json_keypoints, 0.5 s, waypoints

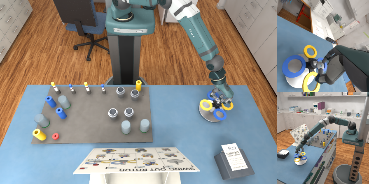R 597 515 130, 9 -6 -99, 63 77 1, 13, tips 16 24 107, 18 60 108, 6 45 64. Base. Camera 1039 51 862, -56 5 -83, 2 100 4
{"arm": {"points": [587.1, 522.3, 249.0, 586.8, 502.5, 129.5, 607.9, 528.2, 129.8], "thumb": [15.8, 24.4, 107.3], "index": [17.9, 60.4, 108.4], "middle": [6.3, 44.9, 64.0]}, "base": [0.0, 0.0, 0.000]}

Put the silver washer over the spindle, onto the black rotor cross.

{"arm": {"points": [586.7, 537.5, 241.0, 591.4, 523.6, 121.5, 604.0, 539.1, 121.9], "thumb": [15.8, 26.7, 105.5], "index": [18.6, 55.5, 105.9], "middle": [6.3, 43.9, 64.8]}, "base": [0.0, 0.0, 0.001]}
